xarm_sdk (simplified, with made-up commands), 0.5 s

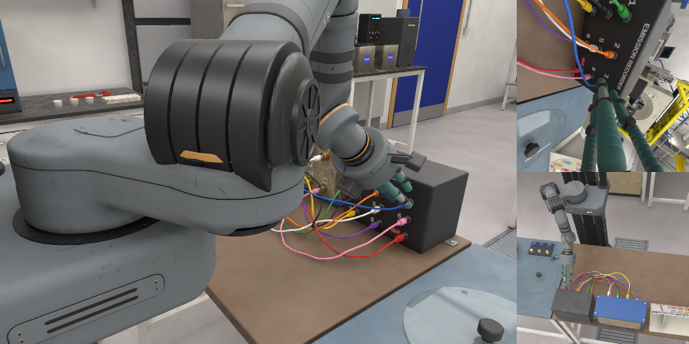R 640 38 139, 76 0 -64, 32 86 39, 28. Base. Camera -1 -369 473, 53 76 -37, 82 -57 0
arm.set_servo_cartesian([640.3, 38.2, 139.2, 149.1, 41.3, 137.9])
arm.set_gripper_position(186)
base.move(0.0, 0.0, 0.0)

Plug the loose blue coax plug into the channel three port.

arm.set_servo_cartesian([563.0, 36.1, 226.8, 149.2, 41.4, 138.1])
arm.set_gripper_position(447)
base.move(0.0, -0.1, 0.0)
